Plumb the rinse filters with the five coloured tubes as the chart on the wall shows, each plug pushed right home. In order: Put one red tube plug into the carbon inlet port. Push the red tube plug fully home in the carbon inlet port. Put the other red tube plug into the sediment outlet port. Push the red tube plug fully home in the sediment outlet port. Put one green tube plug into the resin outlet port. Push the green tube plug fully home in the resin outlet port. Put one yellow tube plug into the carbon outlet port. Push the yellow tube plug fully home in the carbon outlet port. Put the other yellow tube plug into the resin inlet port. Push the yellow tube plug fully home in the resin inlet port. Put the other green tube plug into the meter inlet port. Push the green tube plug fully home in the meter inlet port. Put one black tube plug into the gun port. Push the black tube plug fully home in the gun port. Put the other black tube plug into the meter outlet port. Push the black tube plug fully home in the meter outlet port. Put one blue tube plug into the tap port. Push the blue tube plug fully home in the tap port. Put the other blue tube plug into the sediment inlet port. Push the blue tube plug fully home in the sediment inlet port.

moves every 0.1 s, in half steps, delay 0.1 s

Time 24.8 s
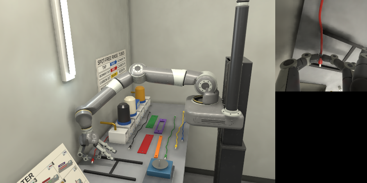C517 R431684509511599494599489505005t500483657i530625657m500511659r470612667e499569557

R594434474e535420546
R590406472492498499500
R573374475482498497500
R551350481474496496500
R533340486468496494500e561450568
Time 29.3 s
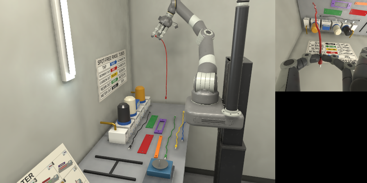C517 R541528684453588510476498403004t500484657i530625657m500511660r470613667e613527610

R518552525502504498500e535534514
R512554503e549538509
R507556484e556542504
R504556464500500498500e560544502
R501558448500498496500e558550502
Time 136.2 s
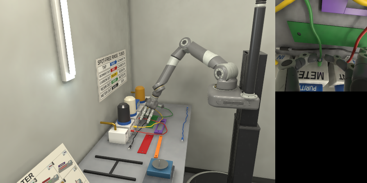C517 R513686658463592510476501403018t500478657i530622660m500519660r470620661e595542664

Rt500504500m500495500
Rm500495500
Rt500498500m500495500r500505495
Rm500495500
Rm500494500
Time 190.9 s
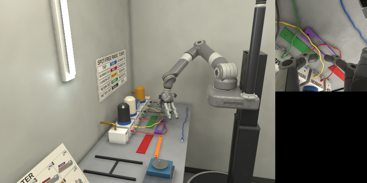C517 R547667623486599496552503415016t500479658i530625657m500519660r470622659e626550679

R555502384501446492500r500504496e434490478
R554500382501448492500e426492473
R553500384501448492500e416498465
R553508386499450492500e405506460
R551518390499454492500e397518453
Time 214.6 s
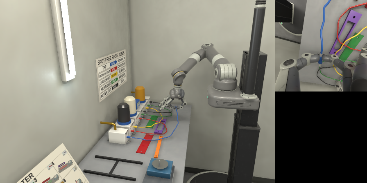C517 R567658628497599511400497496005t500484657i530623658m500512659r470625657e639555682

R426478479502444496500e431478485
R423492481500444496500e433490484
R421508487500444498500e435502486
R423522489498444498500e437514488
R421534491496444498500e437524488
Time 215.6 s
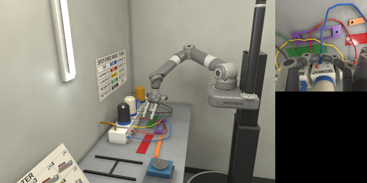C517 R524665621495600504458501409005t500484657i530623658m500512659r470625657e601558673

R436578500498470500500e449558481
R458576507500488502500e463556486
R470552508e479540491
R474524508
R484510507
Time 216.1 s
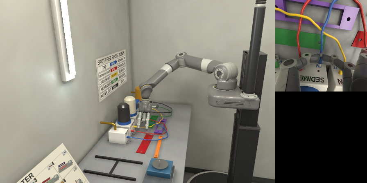C517 R508684621496600501481500402005t500484657i530623658m500512659r470625657e587572667

R492502503
hold
hold
hold
R498500502
R494500504
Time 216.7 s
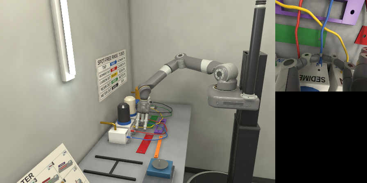C517 R505685622495600501480500402005t500484657i530623658m500512659r470625657e586573667

R490500505
R490498505
R490496503
R490496503
R490498503
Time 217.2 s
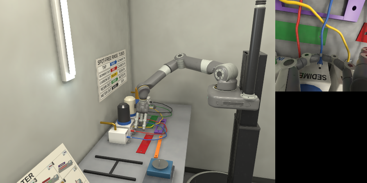C517 R504685623495600501480500402005t500484657i530623658m500512659r470625657e585573666

R490500503
R490500503
R490500503
R490498503
R488498501
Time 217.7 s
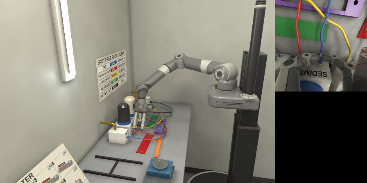C517 R501684624495600501480500402005t500484657i530623658m500512659r470625657e584573665

R488498501
Ri500503497r500502498
R500500500r500504497
R500500500i500503497r500504496
Ri500504496r500504496
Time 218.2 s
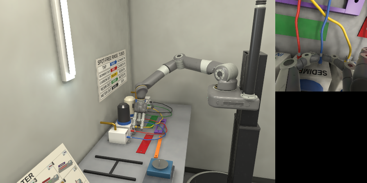C517 R500684624495600501481500402005t500484657i530624658m500512659r470626656e583573664

Rr500501499
Rr500505495
hold
Rt500510495i500502498m500482490r500499500
Rt500503499i500501500m500494498r500497503
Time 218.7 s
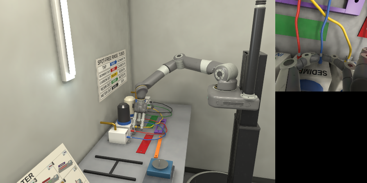C517 R500684624495600501481500402005t500483657i530625657m500512659r470630651e583573664

Rt500499500m500501500
Rt500498499m500502499
Rt500497499i500500501m500503499r500501499
Rt500496499m500504499
Rt500496500m500505500
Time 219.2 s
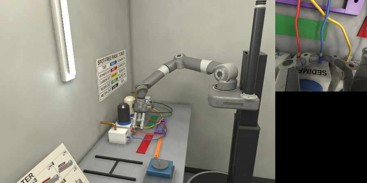C517 R499684624494600501481500402010t500481657i530625656m500514660r470626655e583573664

Rt500498501i500499500r500499500
R500500502500502502500t500500501r500499501
R506504500503504512500i500502498r500498501
R512506499506506524500i500505496r500498501
R514506497506504528500r500502498
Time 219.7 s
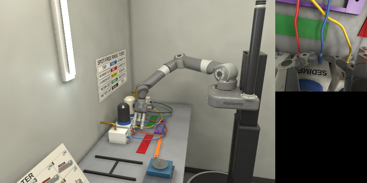C517 R500685624490600502480500402018t500478658i530620661m500519660r470624658e585573666

R514504495506504530500i500503497r500503497e538502526
R514506493506504530500r500503497e536508524
R514506493506502526500r500505496e529512520
R508502495503500516500r500505496e517508511
hold
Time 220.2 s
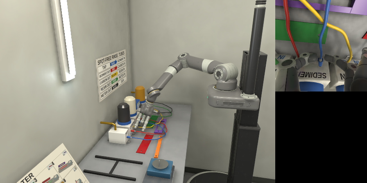C517 R503686623465593509476500403018t500478658i530625657m500519660r470620662e594573672

hold
hold
Rt500505500m500495500
hold
hold
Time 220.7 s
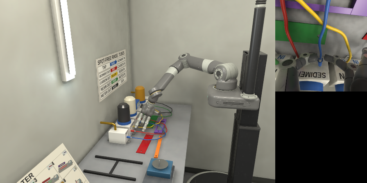C517 R503686623463592509476500403013t500480658i530625657m500517660r470625657e595574672

Rt500504500m500495500
Rm500495500
Rt500504500m500495500
Rt500499500m500495500
Rm500495500
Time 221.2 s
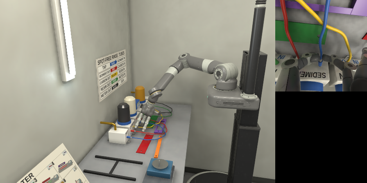C517 R503686623463592509476500403004t500484658i530625657m500512661r470625657e595574672

Rt500501499m500499499
Rt500508496i500496503m500491494r500498502
R498498500t500511495i500493506m500487492r500493506
R496498498i500492506r500492506
R492498499i500492506r500492506
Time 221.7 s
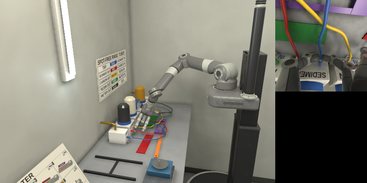C517 R503686623463592509476500403002t500485658i530620661m500510660r470621661e595574672

R490498501t500510495i500492506m500485491r500492506
R488498503t500511493i500492505m500483489r500492505
R486498505t500513492i500492505m500480487r500492505
R486500503t500514492i500492505m500478486r500492505
R484500503t500515491i500492505m500476484r500492505
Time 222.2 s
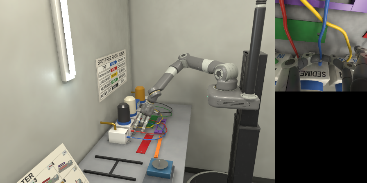C517 R502686623463592509476500403001t500486657i530609668m500510659r470609669e594573672

R482498503t500516491i500492504m500475484r500492505
R482498505i500491504r500492504
R484498505i500493503
R482498505
R478498505r500495502
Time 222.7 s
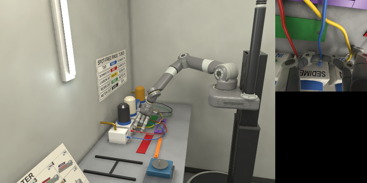C517 R501686623463592509477500403001t500486657i530597675m500510659r470600674e593574671

R478498507
R476496508i500499501r500495502
R473496510
R498502500500500500500
R498500500500502500500
hold
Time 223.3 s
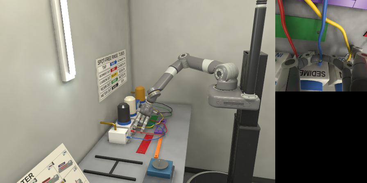C517 R501686623462592508478500402001t500486657i530596676m500510659r470598675e594573672

hold
Rm500475483
hold
R496496502502502500500t500515491m500476484
R498496500t500509494i500508496m500484490r500506497
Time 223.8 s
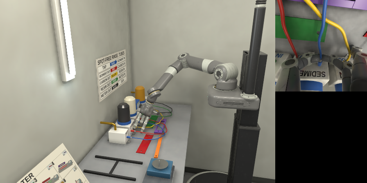C517 R501686623463592508477500403001t500486657i530595676m500510659r470597675e593573672

R504492500500502500500t500499499i500520489m500499498r500510495
R514470497500502498500t500492501i500519489m500509501r500517490
R526440492497500492500t500492501i500516489m500511501r500521486e516454503
R539412487497500480500i500513490m500510501r500518487e518430497
R549398487494502470500t500497500m500504500e515418489
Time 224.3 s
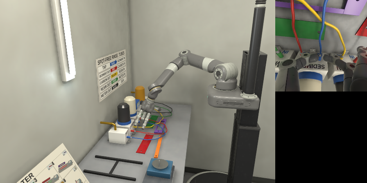C517 R505677622466594508477500403016t500479658i530617663m500518660r470618663e595567672

R553392482494504470500m500501500e519418487
R555392480494506474500r500501499e523426486
R553406482495506478500e525438488
R545422485495506482500e523450490
R533446490497504486500e516466493
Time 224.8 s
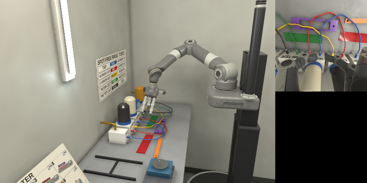C517 R519649617487599504473501404020t500477658i530624658m500521660r470625657e602547669

R522466495497502490500i500501499
R510484497
hold
hold
hold
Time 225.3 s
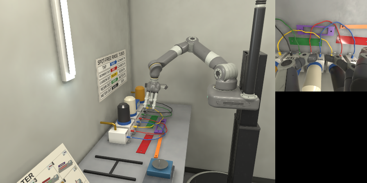C517 R523642616493600503472501404020t500477658i530624658m500521660r470625657e605541668

R516490497t500495500m500505500
R530482492t500486502m500513500
R534480492t500484507m500521512
R530480492t500478516m500520516
R530482492t500475515m500525514
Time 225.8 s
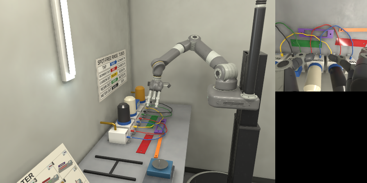C517 R529639614493600503472501404049t500465662i530623658m500537668r470625657e609539668

R532482492500500498500t500472510m500527507e522490503
R534482492t500472504m500529502e522492505
R531482490t500470501m500528500
R528484492t500475501m500520501
R524486492m500515500
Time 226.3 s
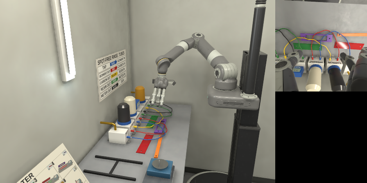C517 R538634612493600503472501404134t500422676i530623658m500579678r470625657e616535669

R514490495m500508500
R504496498t500496500
Rt500496499
hold
hold
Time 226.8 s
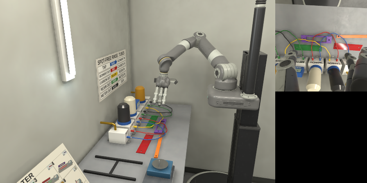C517 R540632611493600503472501404152t500409676i530623658m500591678r470625657e618533669

hold
hold
hold
hold
hold
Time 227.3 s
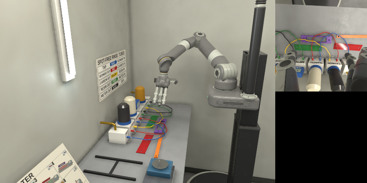C517 R540632611493600503472501404152t500408676i530623658m500591678r470625657e618533669

hold
hold
hold
hold
hold
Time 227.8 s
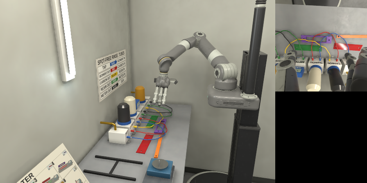C517 R540632611493600503472501404152t500408676i530623658m500591678r470625657e618533669

done
